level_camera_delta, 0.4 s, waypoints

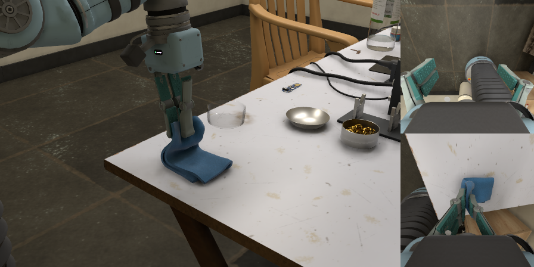R -26 335 688, 12 99 -12, 68 -17 -71, 6. L -354 134 1204, 0 100 0, 74 0 -67, 120. Camera 395, 0 45 89, 100 0 0

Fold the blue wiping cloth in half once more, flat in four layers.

R479515522475498477498 L500500500
